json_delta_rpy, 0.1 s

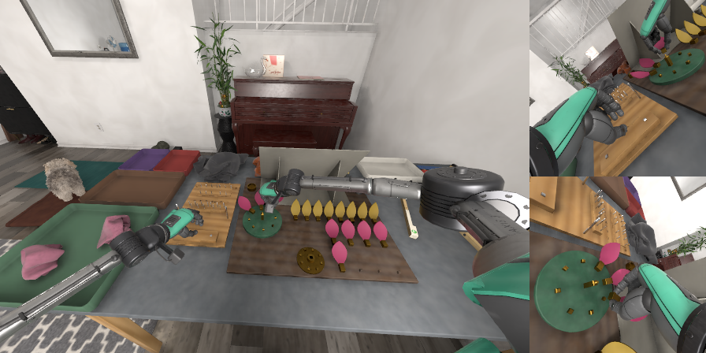R 581 -208 76, 15 -21 -97, 84 54 1, 2, tips 15 35 124, 16 59 125, 7 45 63, -10 42 56, -22 42 51. L 545 75 80, 33 -25 -91, -72 55 -42, 15, tips 15 -31 125, 21 -62 126, 4 -62 126, -12 -62 122, -28 -65 109. Base. Camera 109 -26 591, 76 -25 -60, -30 -95 2

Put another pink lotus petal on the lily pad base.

{"right": {"position": {"x": 0.0, "y": -0.2, "z": -2.5}, "grip": 0.00}}
